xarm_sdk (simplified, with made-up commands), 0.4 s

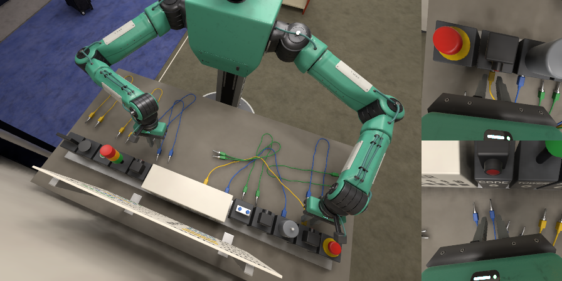R 580 -130 82, 25 6 -97, 21 -98 0, 21. L 635 520 79, 28 0 -96, 0 -100 0, 21. Base. Camera 784 187 819, -38 -13 -91, -37 93 2
right.set_servo_cartesian([579.8, -129.8, 81.7, -179.7, -14.6, 12.0])
right.set_gripper_position(161)
left.set_servo_cartesian([634.9, 519.9, 79.1, 179.8, -16.1, 0.2])
left.set_gripper_position(162)
base.move(0.0, 0.0, 0.0)

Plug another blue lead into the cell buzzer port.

right.set_servo_cartesian([580.0, -129.5, 81.9, -179.7, -14.6, 11.9])
left.set_servo_cartesian([585.3, 519.3, 133.4, 179.7, -16.0, 0.3])
